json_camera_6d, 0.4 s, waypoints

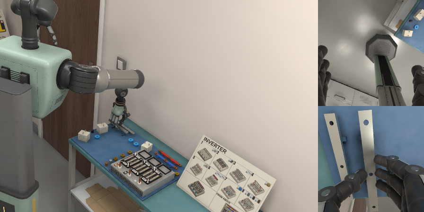R -250 116 2148, -14 87 48, -70 26 -67, 10, tips 0 -15 143, 23 13 146, 0 13 146, -23 13 146. L -615 -351 1865, -14 86 49, 94 28 -22, 126, tips 0 76 145, 23 -74 147, 0 -74 147, -23 -74 147. Base. Camera 1239, 14 -86 -49
{"right": {"position": [-0.250, 0.116, 2.148], "rotation": [0.706, 0.426, -0.566, -0.695, 0.263, -0.669], "gripper": 0.010, "thumb": [0.000, -0.015, 0.143], "index": [0.023, 0.013, 0.146], "middle": [0.000, 0.013, 0.146], "ring": [-0.023, 0.013, 0.146]}, "left": {"position": [-0.615, -0.351, 1.865], "rotation": [0.326, -0.424, 0.845, 0.935, 0.275, -0.222], "gripper": 0.126, "thumb": [0.000, 0.076, 0.145], "index": [0.023, -0.074, 0.147], "middle": [0.000, -0.074, 0.147], "ring": [-0.023, -0.074, 0.147]}, "base": [0.000, 0.000, 0.000]}

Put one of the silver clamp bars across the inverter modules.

{"right": {"position": [-0.248, 0.107, 2.143], "rotation": [0.706, 0.423, -0.567, -0.695, 0.261, -0.670], "gripper": 0.000, "thumb": [0.000, 0.008, 0.132], "index": [0.023, -0.001, 0.140], "middle": [0.000, 0.000, 0.141], "ring": [-0.023, 0.000, 0.141]}, "left": {"position": [-0.616, -0.351, 1.865], "rotation": [0.326, -0.425, 0.845, 0.935, 0.275, -0.222], "gripper": 0.126, "thumb": [0.000, 0.076, 0.145], "index": [0.023, -0.074, 0.147], "middle": [0.000, -0.074, 0.147], "ring": [-0.023, -0.074, 0.147]}, "base": [0.000, 0.000, 0.000]}
